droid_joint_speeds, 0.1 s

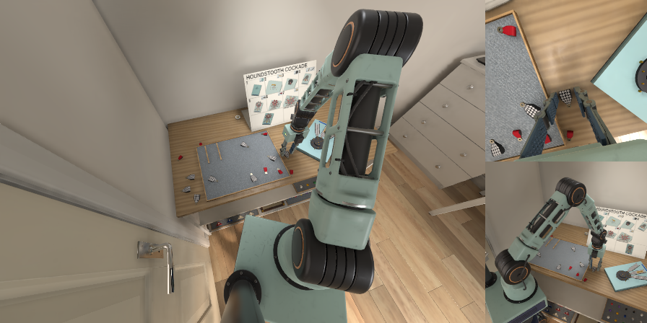R joints -2 48 1 104 -1 28 -24, 515 25 25, 0 0 -100, 47 -88 0, 40. Torso joints 430. Base. Camera -14 150 730, 50 11 -86, 22 -98 0

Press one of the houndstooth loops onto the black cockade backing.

[0.00, 0.00, 0.00, 0.00, 0.00, 0.00, 0.00, 1.00, 0.000, 0.000, 0.000, 0.00]
